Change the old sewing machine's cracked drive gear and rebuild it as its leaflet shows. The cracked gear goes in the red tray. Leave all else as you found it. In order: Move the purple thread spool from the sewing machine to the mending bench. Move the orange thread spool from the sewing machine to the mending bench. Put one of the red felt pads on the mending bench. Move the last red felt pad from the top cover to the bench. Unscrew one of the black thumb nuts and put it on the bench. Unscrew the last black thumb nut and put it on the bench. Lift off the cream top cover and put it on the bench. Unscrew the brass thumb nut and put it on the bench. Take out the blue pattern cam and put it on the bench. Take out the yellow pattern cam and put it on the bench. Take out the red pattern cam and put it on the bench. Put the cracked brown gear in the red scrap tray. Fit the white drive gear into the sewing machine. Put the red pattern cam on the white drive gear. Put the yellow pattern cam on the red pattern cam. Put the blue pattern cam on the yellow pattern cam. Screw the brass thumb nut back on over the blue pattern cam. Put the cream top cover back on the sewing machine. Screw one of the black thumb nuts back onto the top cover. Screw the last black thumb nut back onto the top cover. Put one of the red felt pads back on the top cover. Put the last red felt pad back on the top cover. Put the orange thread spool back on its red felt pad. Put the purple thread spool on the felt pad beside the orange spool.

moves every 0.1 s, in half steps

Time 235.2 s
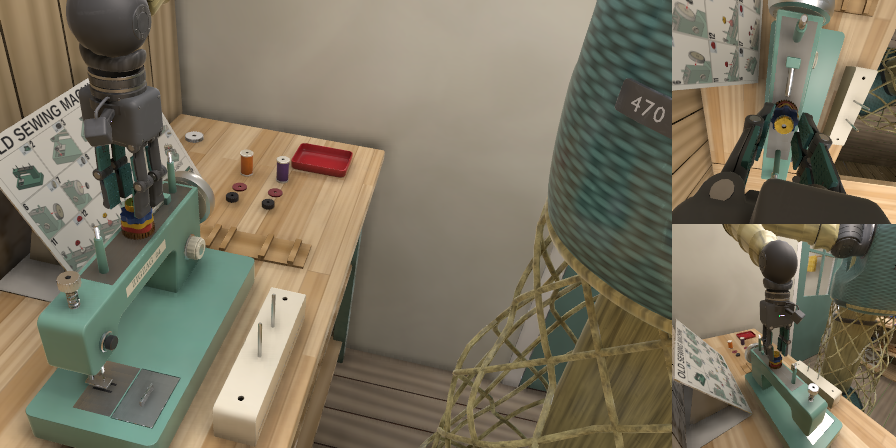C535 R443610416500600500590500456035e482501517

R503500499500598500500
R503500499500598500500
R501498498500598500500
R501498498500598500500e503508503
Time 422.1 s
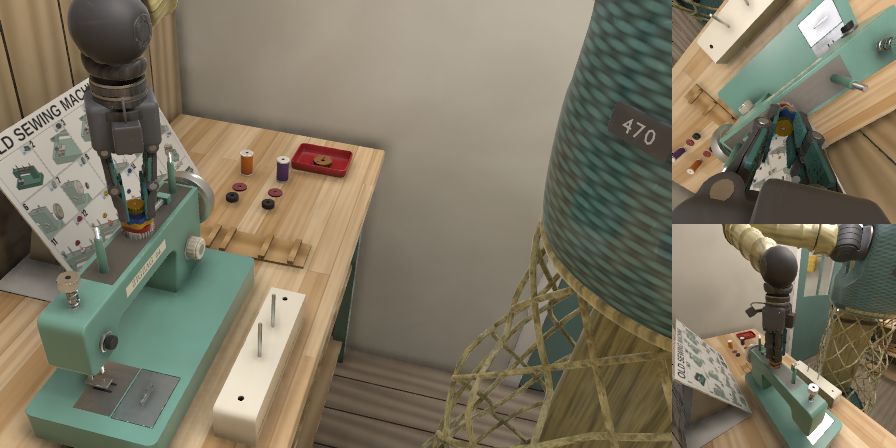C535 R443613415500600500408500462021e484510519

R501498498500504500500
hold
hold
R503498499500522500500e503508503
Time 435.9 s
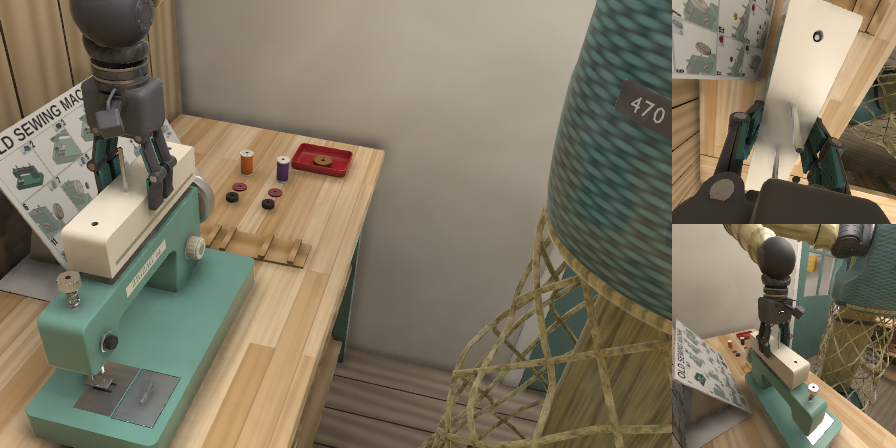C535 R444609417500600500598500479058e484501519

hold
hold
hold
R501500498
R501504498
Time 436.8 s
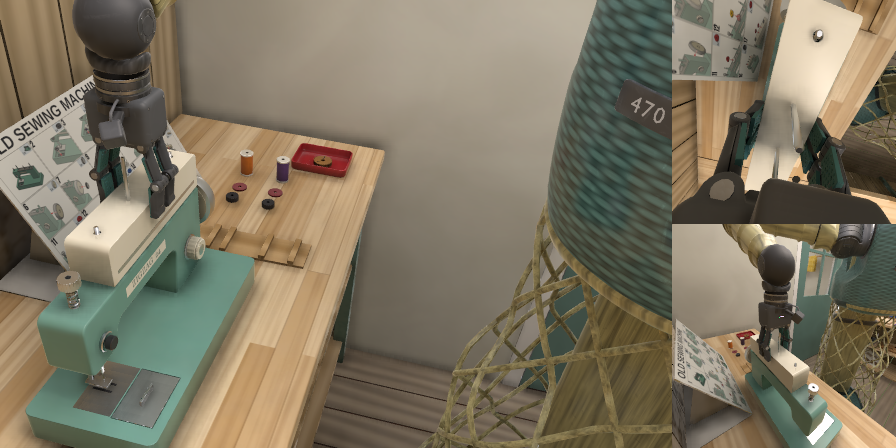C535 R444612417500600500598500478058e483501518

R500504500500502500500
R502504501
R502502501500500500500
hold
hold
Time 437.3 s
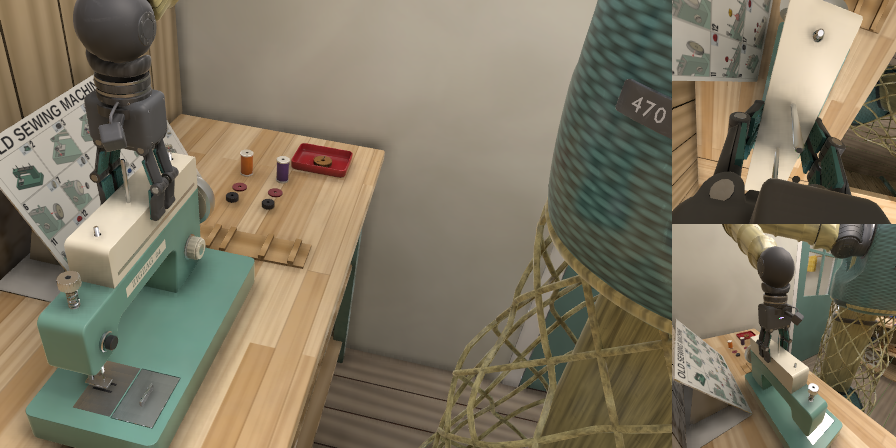C535 R444613418500600500598500478058e483501518

R501500498
R501500498500500500518
hold
hold
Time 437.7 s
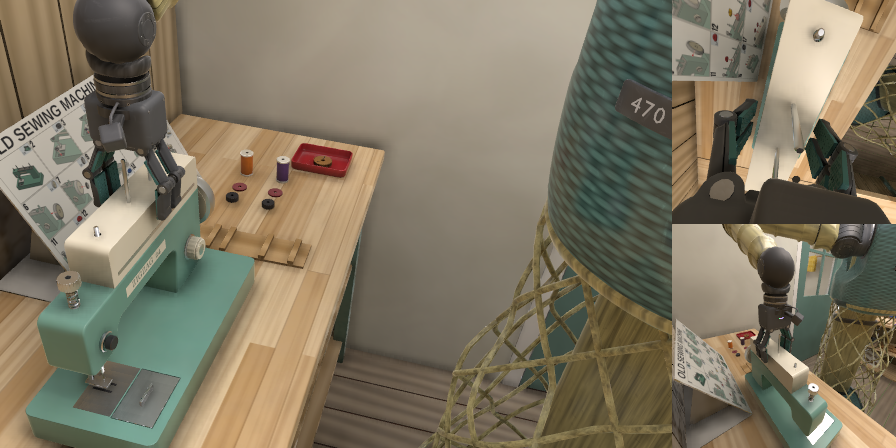C535 R444613417500600500598500478075e483501518

hold
hold
hold
R501482498
R501464498
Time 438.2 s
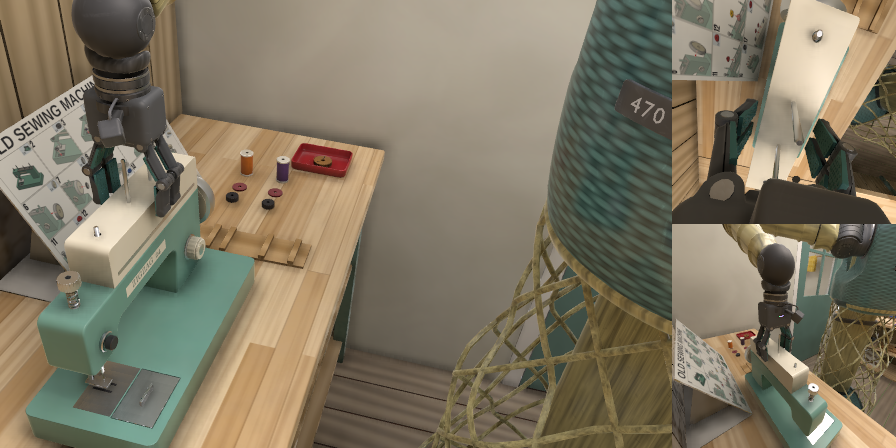C535 R444610417500600499598500478076e484501518

R501450498
R501442498
R501436498
R501436498
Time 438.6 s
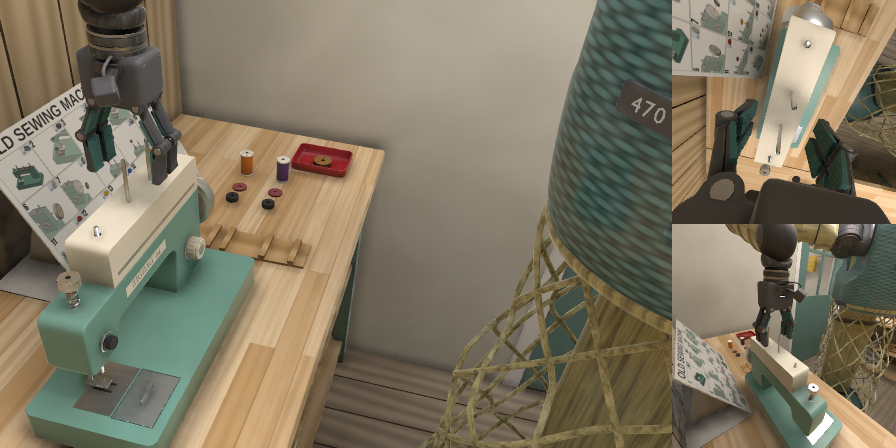C535 R444597417500600499598500478076e488501522

R500434500
R505438504501500498495
R512452524
R518470548503500499489
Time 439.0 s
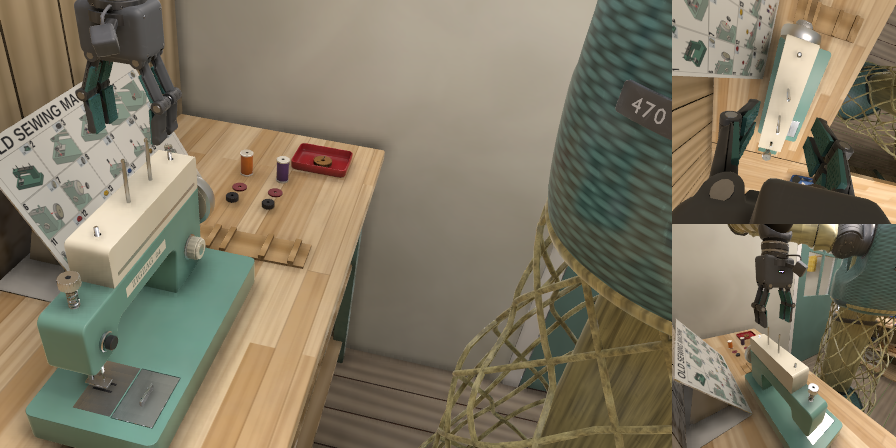C535 R445585421500600499598500478067e494504527

R522486569
R524496580500500500494
R526500588e600614550
R527500595503500499493
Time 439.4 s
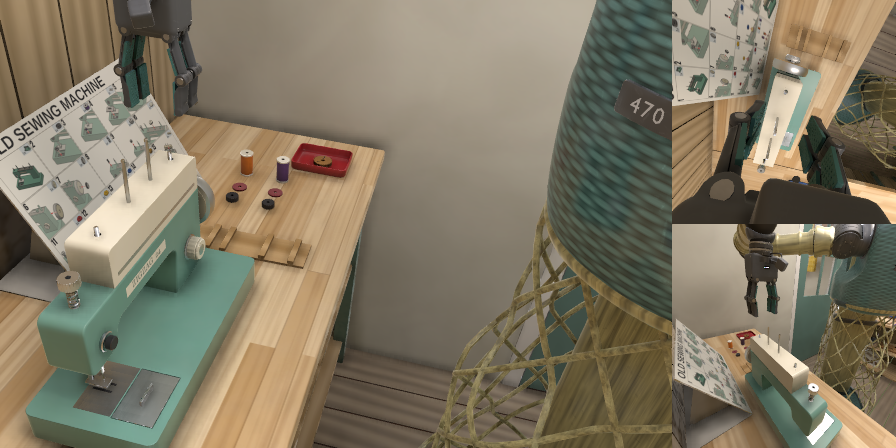C535 R450584440500600499598500478053e513527539

R529500595503500499500
R532502592502500501494e604584524
R534510593
R534516593503500499497
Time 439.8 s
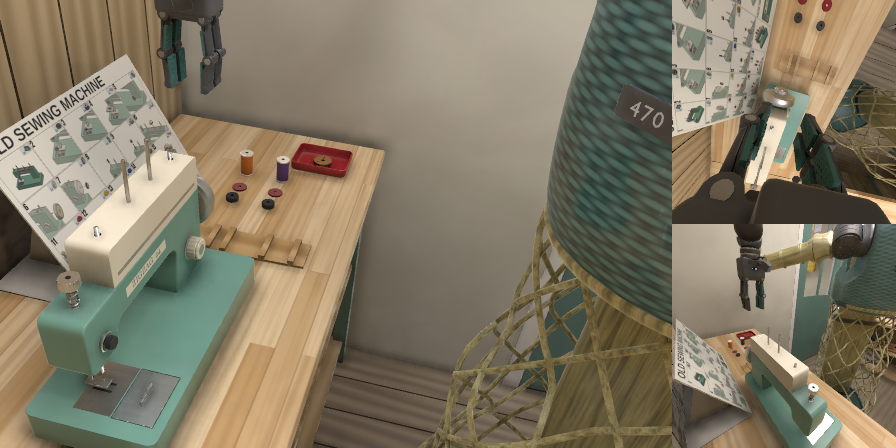C535 R457585460500600499598500478038e537547545

R532528588
R531544585
R531558575
R531566562e581532496
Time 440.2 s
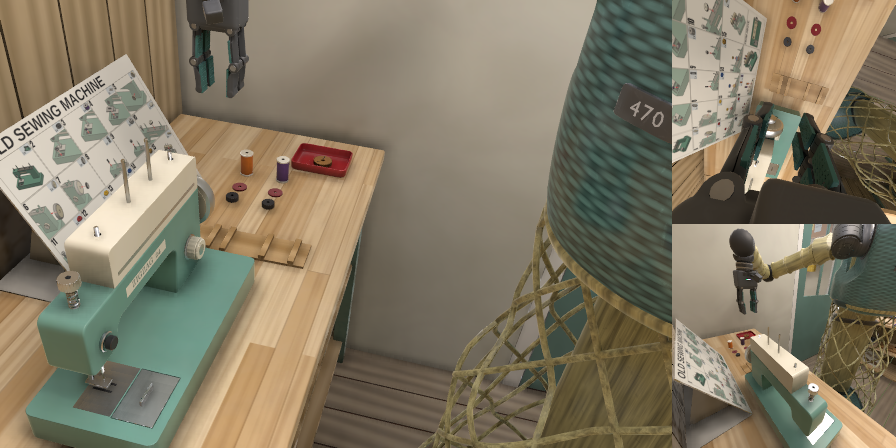C535 R463595478500600499598500478038e558557546

R533574554
R535580548
R534582544e569520493
R531582540
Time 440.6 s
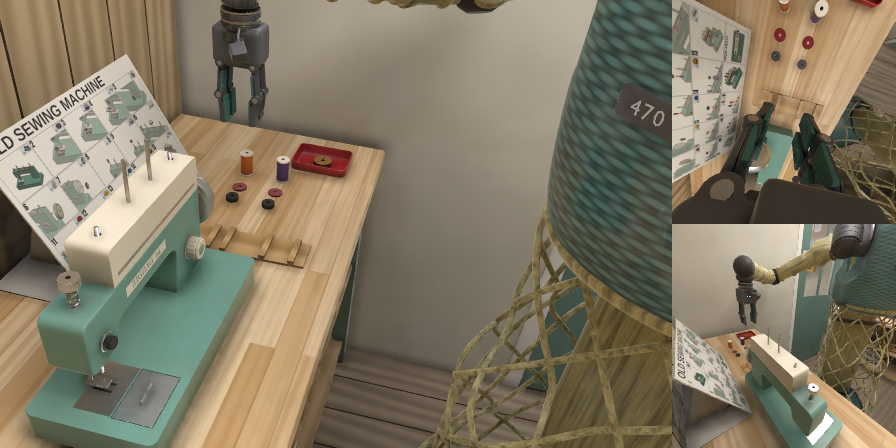C535 R471613489501600499598499478038e575563545

R527582541e556516490
R526582543
R528580543e549512489
R528580543
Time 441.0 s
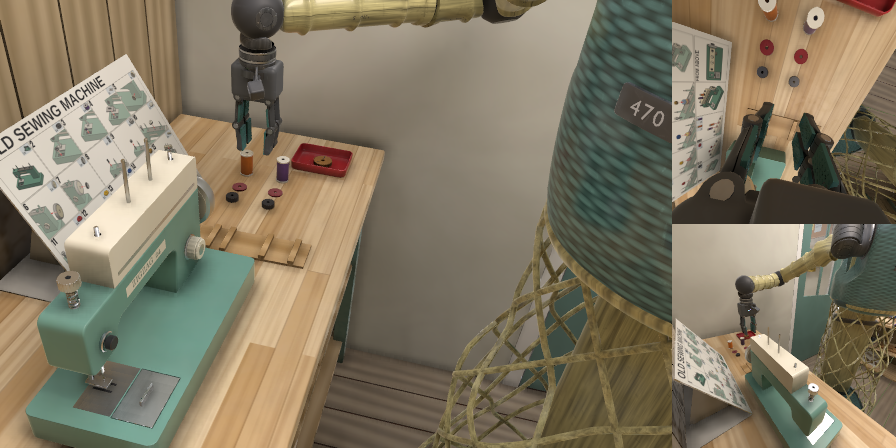C535 R476632498501600499598499478038e586566543

R524574537e527482502
R519568529e511466511
R513560520
R510554513
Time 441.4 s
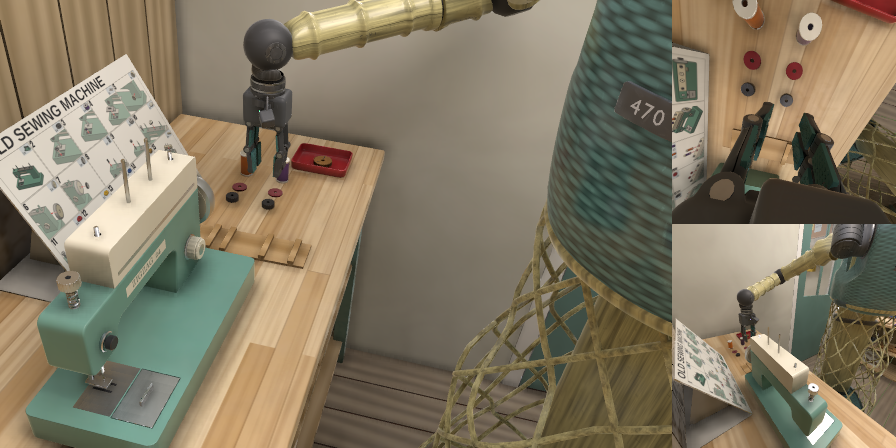C535 R480647504501600500598499478038e590562544

R509552506
R506552502e500518494
R502552501
R502550501
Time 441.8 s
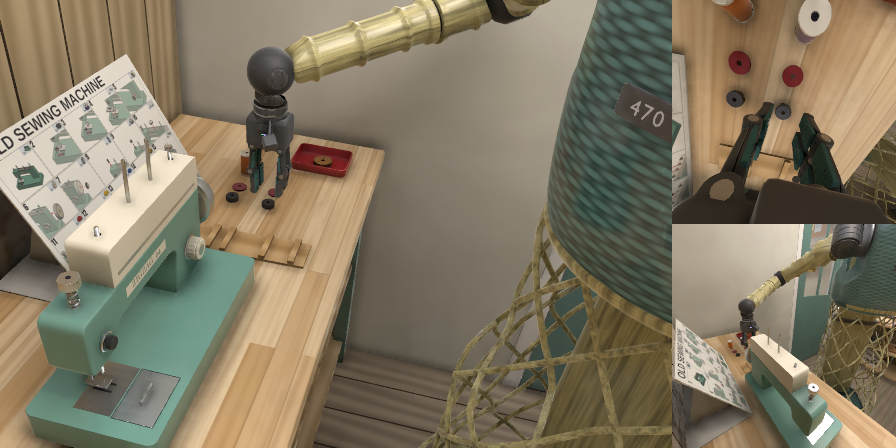C535 R481659505501600499598499478038e590565543

R500542500e496516494
R501532498
R501516498
R501504498
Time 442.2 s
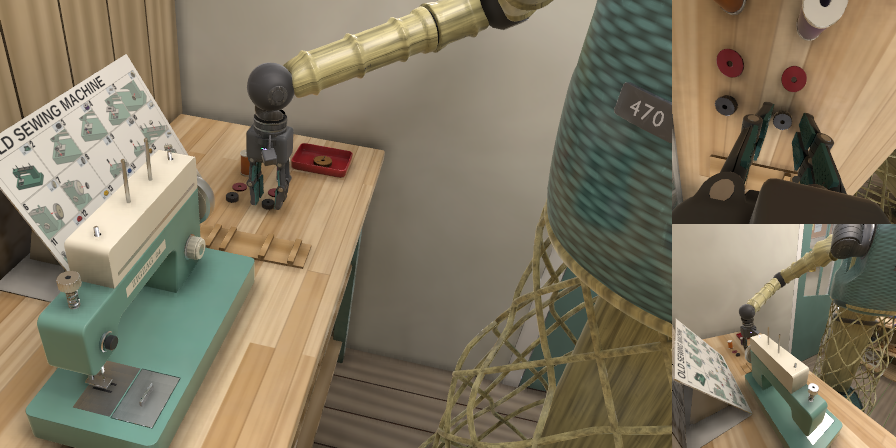C535 R481665505500600500598500478038e588568542

hold
hold
R500504500
R500510500
R499510502
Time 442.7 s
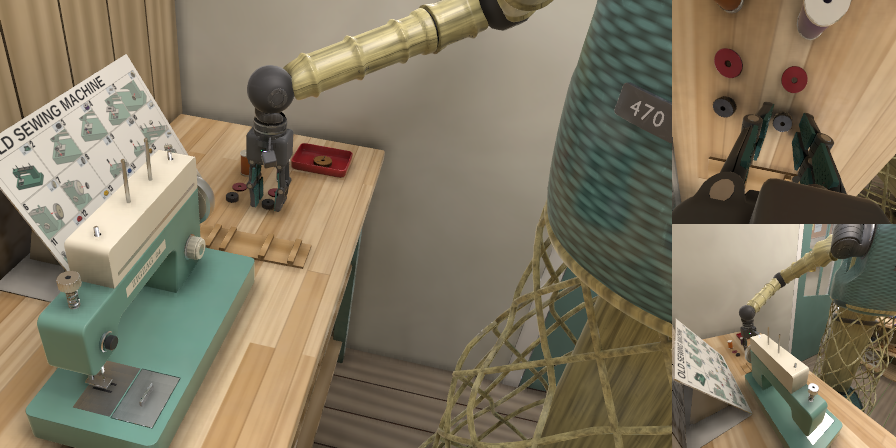C535 R481667505500600499598500478038e588568542

R499510502
R500510500
R500510500e500510496
hold
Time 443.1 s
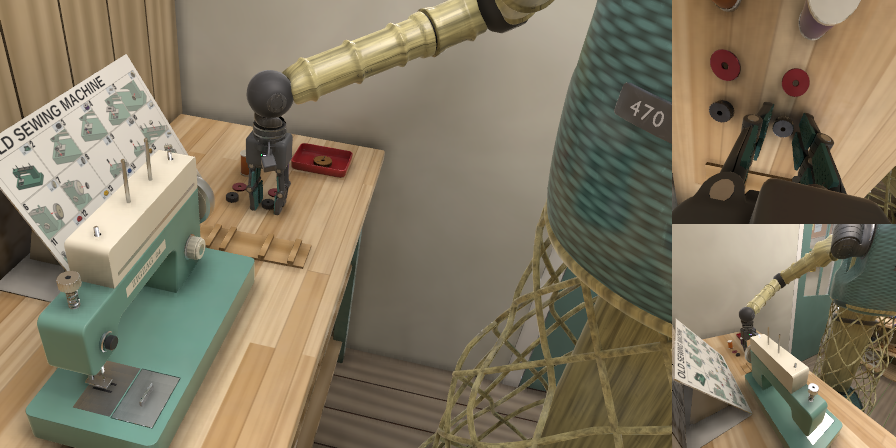C535 R481669506500600500598499478038e588569541

hold
R501498498502500501474
hold
hold
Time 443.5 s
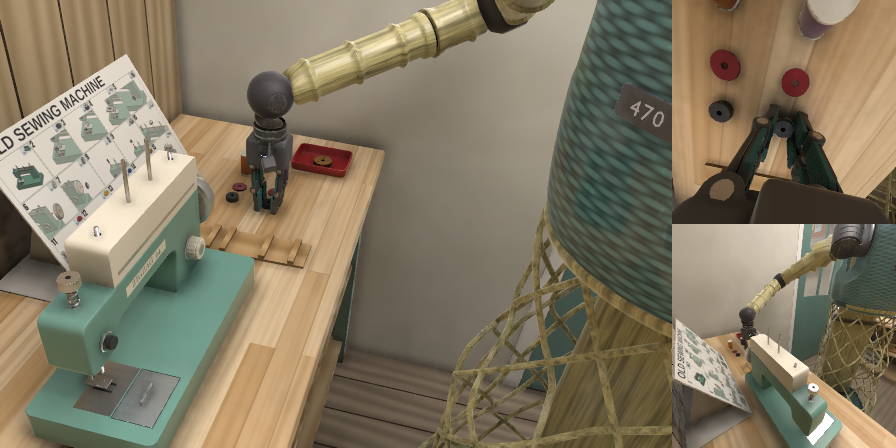C535 R481669506500600500598500478022e588570541

hold
hold
hold
R501488498
R501476498
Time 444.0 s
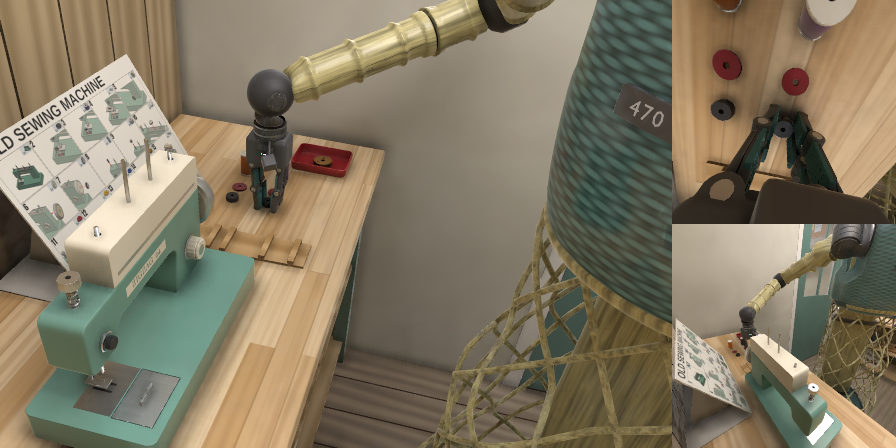C535 R480667505500600500598500478022e588569541

R501466498
R500458500e509486504
R499448497
R499444497
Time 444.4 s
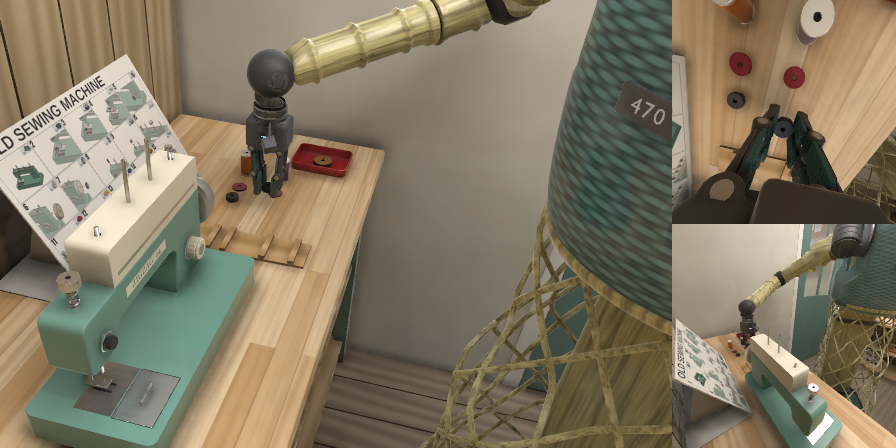C535 R480657505500600500598500478022e589566542

R500446496e506484507
R496446494500498500500
R494446489500490500500
R491444486500482500500e489478511
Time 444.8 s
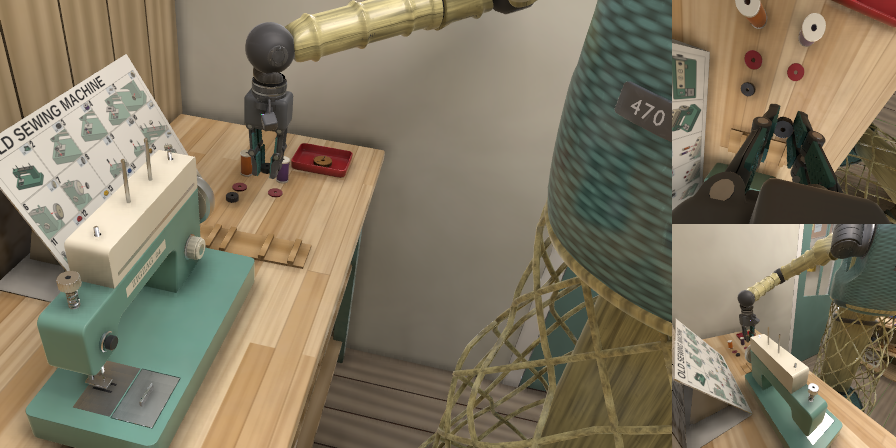C535 R479645504499600500599501484022e590561544

R487442478500474500500
R485444473499468497500
R479442470499464497500e465470512
R479440470500464500500
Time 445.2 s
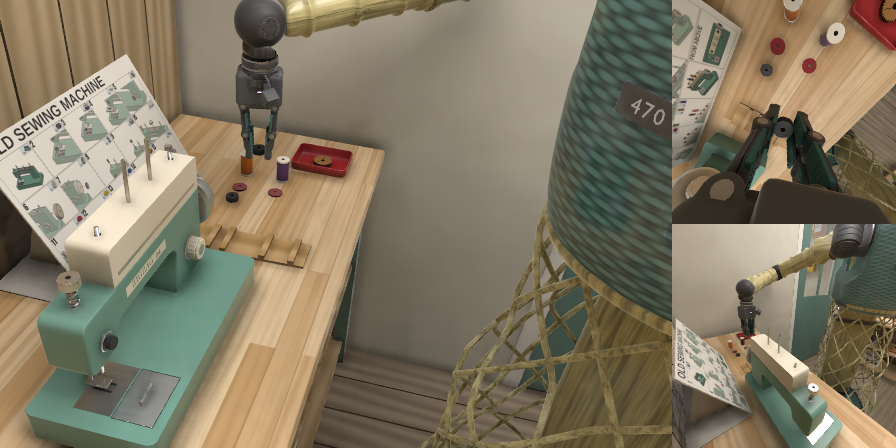C535 R476632498500600500600500508022e584555547

R482440469500466500500
R483440467500466500500e465478512
R481438467500464500500
R480438469501464498500
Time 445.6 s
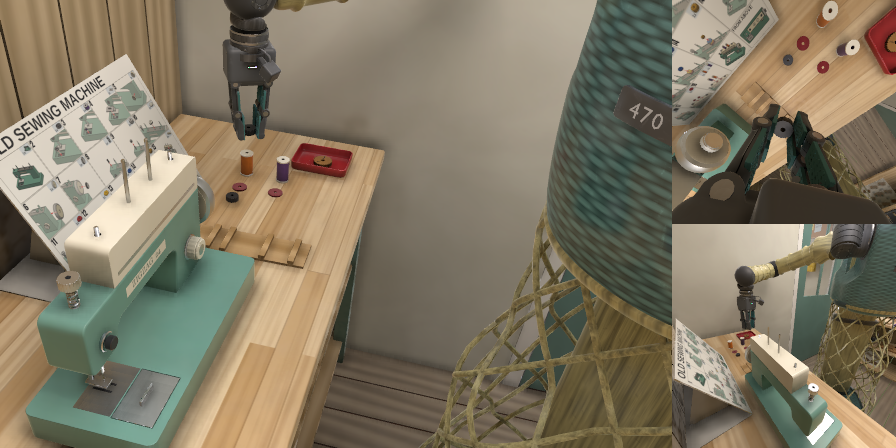C535 R472618491500600500594500535022e577550549

R480440469501464498500
R482444469500466500500
R481442467500466500500
R481442467498466499500e459490501
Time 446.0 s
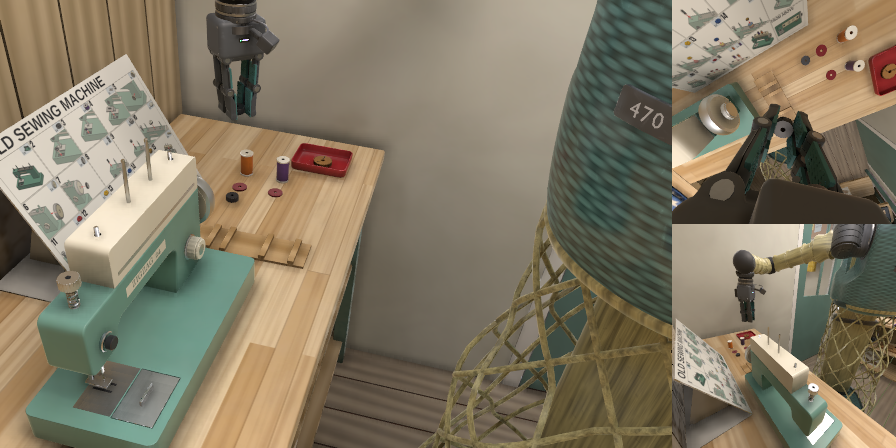C535 R467605484500600500581500559022e569544551

R477444465498464499500
R477446465500464500500
R481450462500466500500
R482454458500466500500
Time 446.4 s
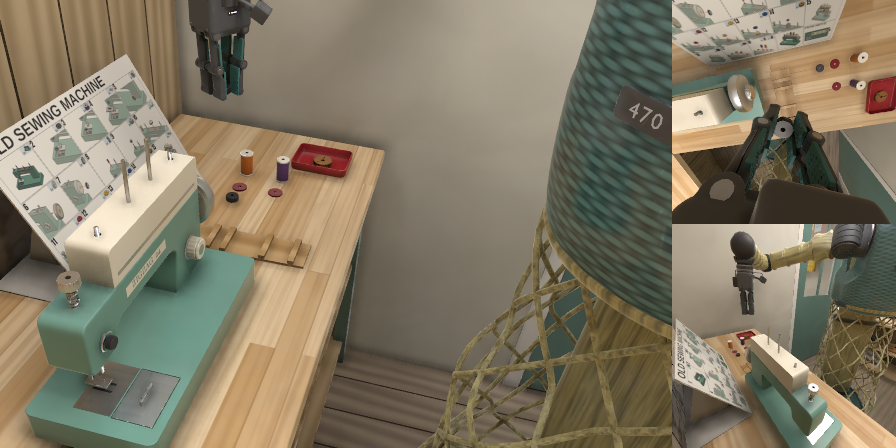C535 R463594476500600500562500578022e559541551

R483462457500464500500
R482466454500464500500
R480472451500466500500
R481478450500466500500
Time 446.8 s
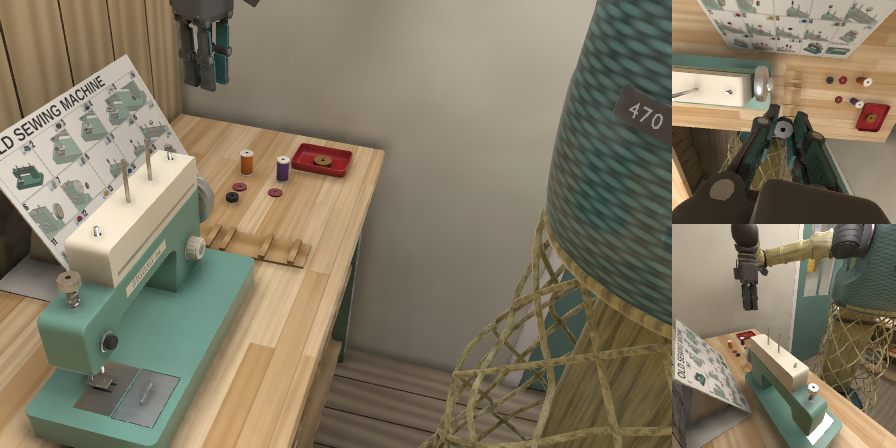C535 R459587466500600500538500592022e546537550

R482482448500466500500
R483486444500466500500
R485492440500464500500
R484498438498464499500
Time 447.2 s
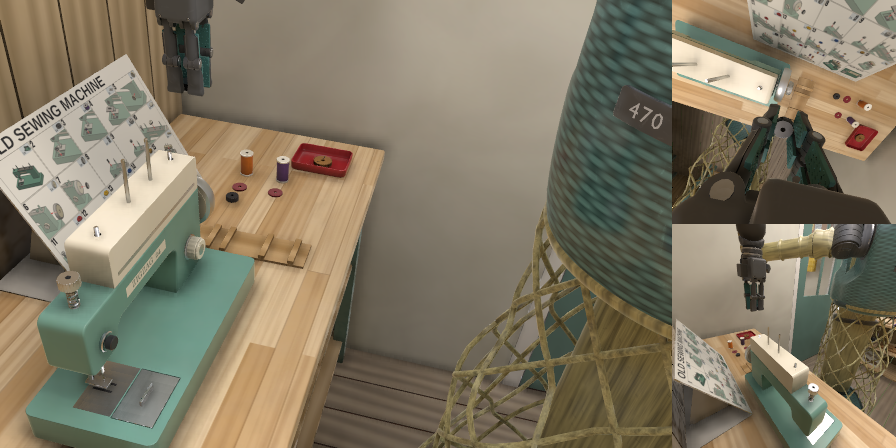C535 R455585453500600501512499599022e532531547

R482500437498466499500
R482500437500466500500
R485500436499464502500
R485500434497464501500
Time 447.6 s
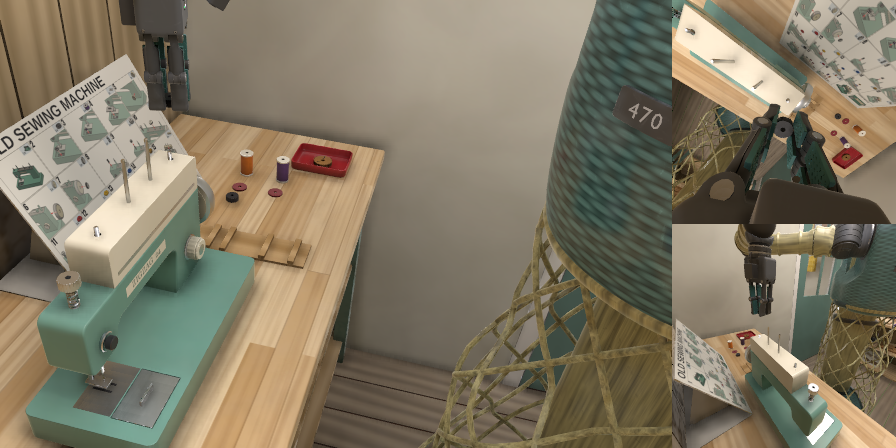C535 R451585439500600500485500599022e517524541

R487498435498466499500
R485496436500466500500
R483496435499464502500
R481500434499464502500
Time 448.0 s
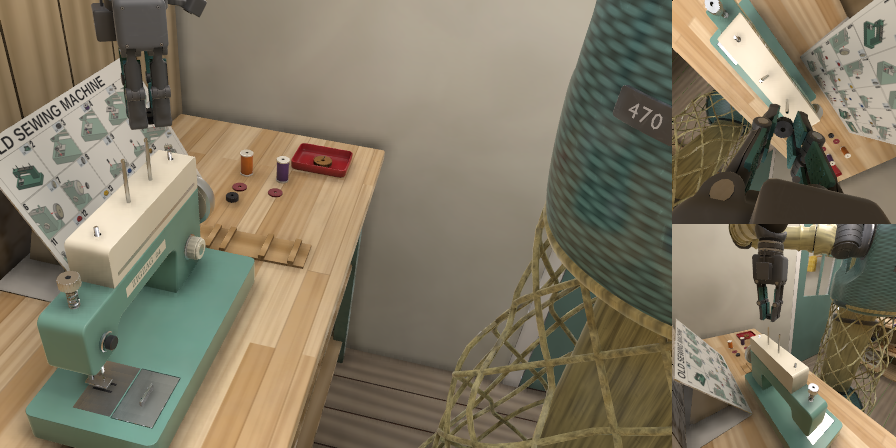C535 R447585425500600500458500591022e502516533

R482500437500466500500
R481500439500466500500
R482500437497464501500
R482500437498464499500
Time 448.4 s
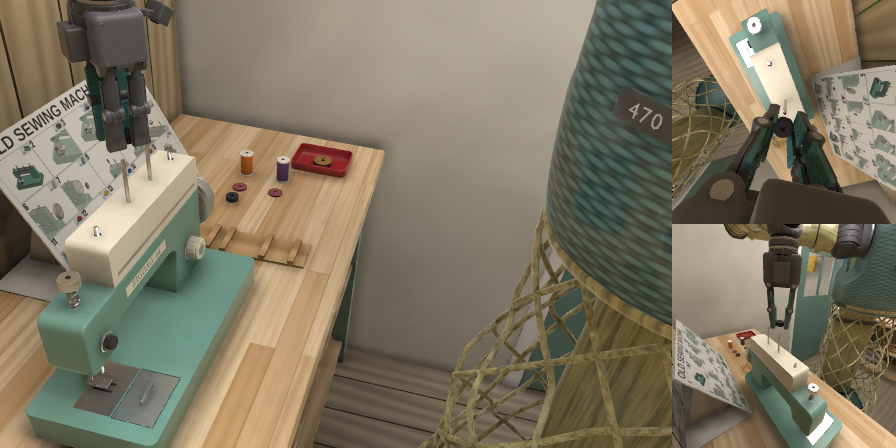C535 R443585411500600500435500576022e488509523

R483498435500466500500
R483496435499466502500
R485500440497466501500
R491504453500470500500
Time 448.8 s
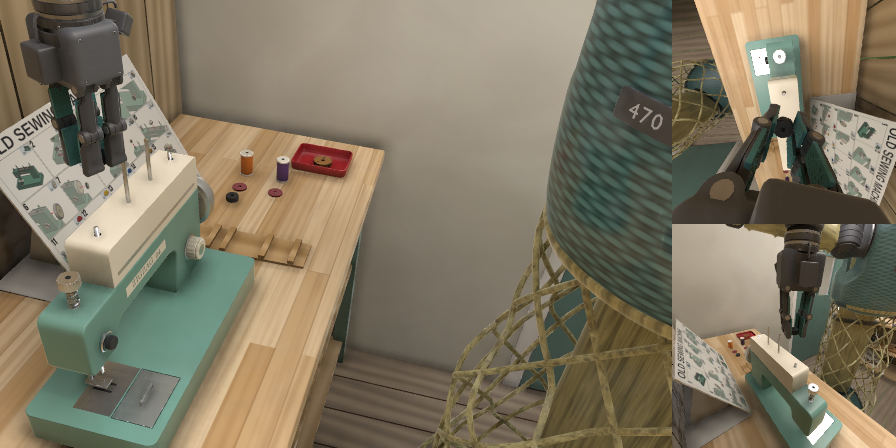C535 R440586397500600500418500557022e476503511

R494514467500482500500
R495524479499492502500
R500530489
R501530496
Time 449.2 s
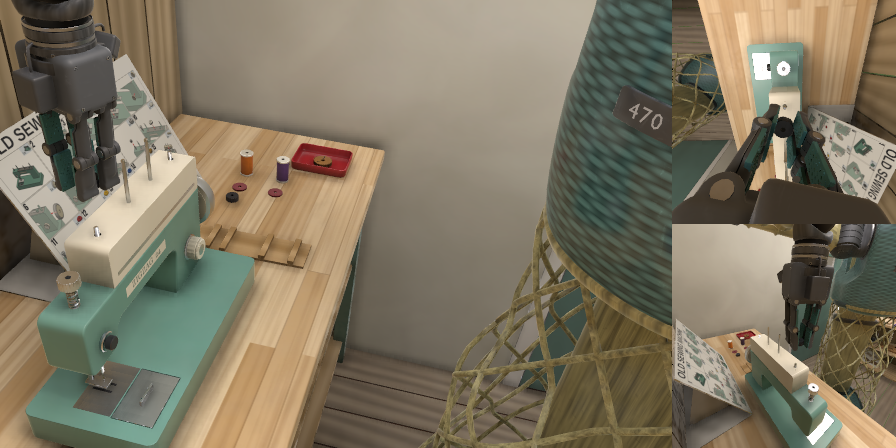C535 R439591393500600500414500552022e471502505

R500530500498500499500
R500532500
R500532500500500500500
R501530498
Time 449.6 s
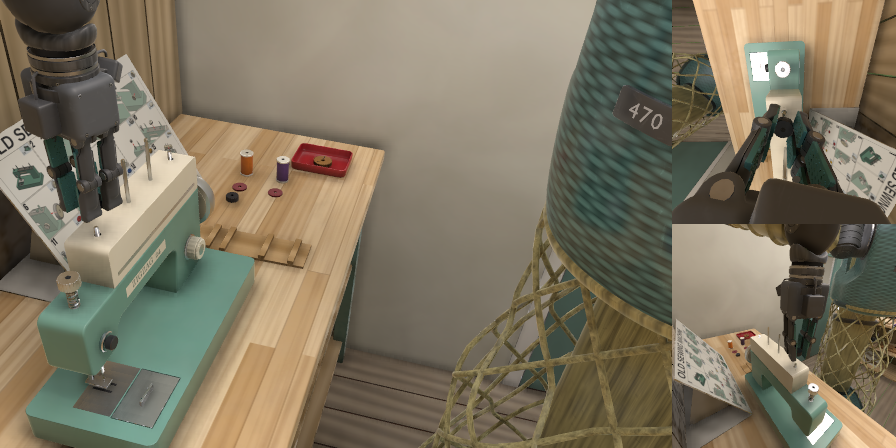C535 R439598394500600500414500552022e470503504

R501528498
R501524498
R503514499
hold
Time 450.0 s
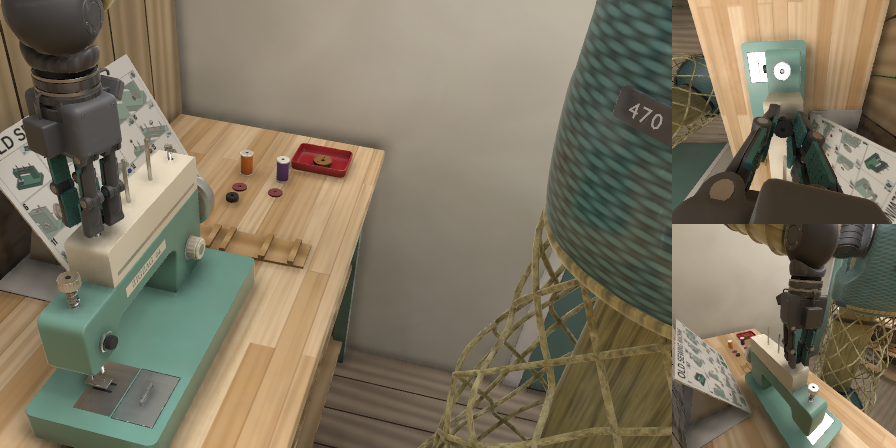C535 R439603393500600500414500552022e469505502

hold
R500498500
hold
R501502498
R503504497
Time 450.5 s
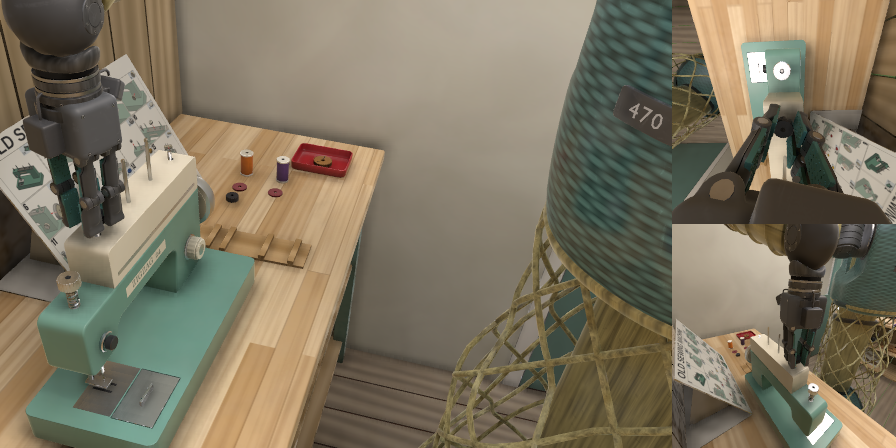C535 R439603393500600500414500552022e469505503

R503506499
R501506498
R501506498
R501508498
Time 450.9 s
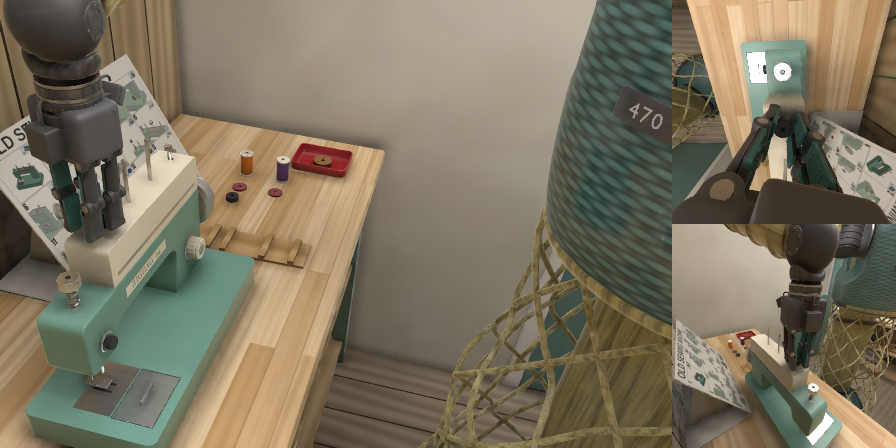C535 R439605393500600500414500552022e469505502

R500508500
R500508500
R502506501
R500506500
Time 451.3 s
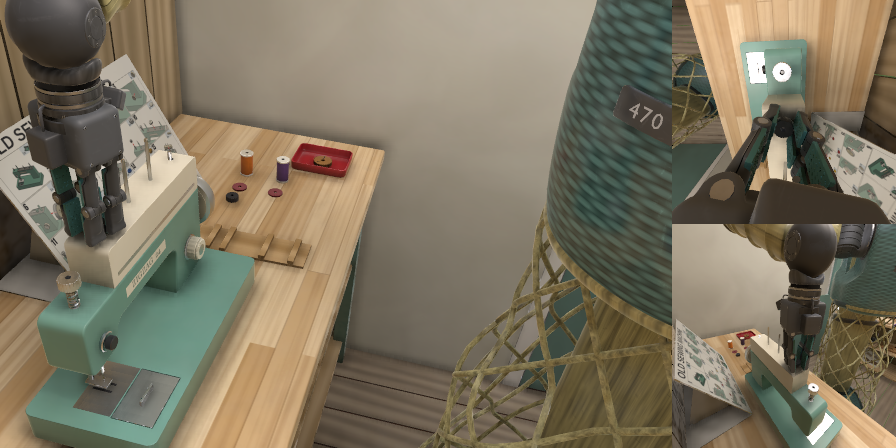C535 R439606393500600500414501552022e468505502

hold
hold
R503506499502542501500
R503506499502584501500e499510502
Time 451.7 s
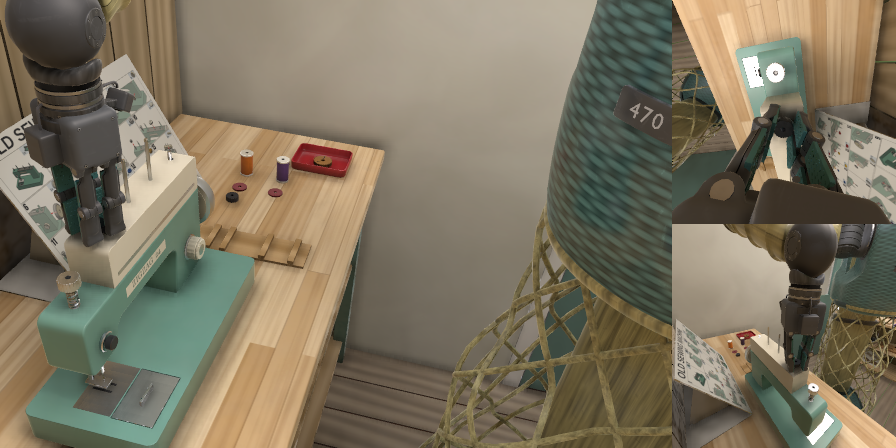C535 R439606393500600500428500569022e468505502

R503506499500596500500
R503506499500598500500
R503506499500600500500
R503506499500600500500
